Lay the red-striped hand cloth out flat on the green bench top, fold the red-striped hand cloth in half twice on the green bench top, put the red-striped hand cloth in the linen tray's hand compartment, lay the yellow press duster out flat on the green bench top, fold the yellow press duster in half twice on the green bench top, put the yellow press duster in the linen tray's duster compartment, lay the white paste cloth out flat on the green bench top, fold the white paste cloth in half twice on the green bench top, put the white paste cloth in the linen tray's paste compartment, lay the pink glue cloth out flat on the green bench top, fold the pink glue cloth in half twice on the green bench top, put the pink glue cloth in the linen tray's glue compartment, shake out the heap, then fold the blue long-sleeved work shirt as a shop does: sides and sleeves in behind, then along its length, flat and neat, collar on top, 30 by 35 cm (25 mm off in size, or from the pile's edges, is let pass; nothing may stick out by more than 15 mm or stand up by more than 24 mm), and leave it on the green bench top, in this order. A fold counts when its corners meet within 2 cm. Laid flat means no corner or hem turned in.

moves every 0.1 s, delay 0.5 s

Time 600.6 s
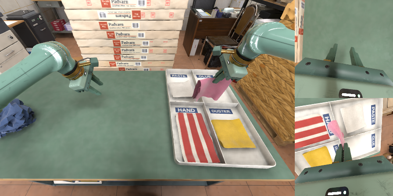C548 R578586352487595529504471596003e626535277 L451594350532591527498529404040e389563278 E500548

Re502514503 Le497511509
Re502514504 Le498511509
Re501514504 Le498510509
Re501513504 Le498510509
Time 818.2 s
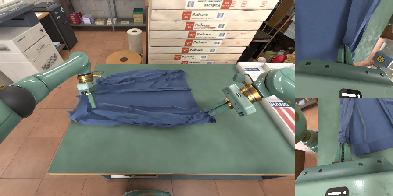C550 R566602316428570495501508600003e633569253 L438626340517583447504445416002e415564297 E500550

R500509526492517501500
R499510526492517501500
R500510526492517501500
R501509526492517501500
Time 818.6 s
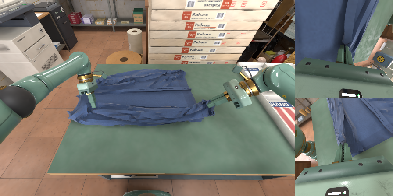C550 R568602327426567503523521595003e630570258 L438626340517583447504445416002e415564297 E500550

R501509526492516501500
R501510526492516501500
R499511525493516501500
R497511524494515501500
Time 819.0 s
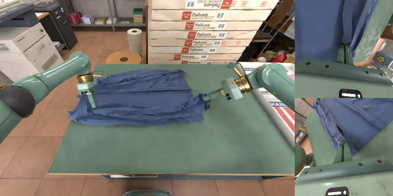C550 R567606339426566513544533583003e627573263 L438626340517583447504445416002e415564297 E500550

R497511524494514501500
R497512524494514501500
R497512525494514501500
R497512525495515501500
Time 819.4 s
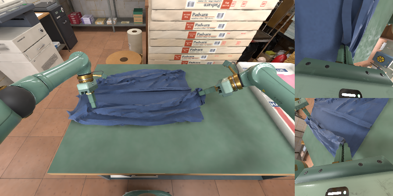C550 R567610350429567521561544566003e622575269 L438626340517583447504445416002e415564297 E500550

R497512525495515501500
R498511522495513500500
R499506514497508500500
hold
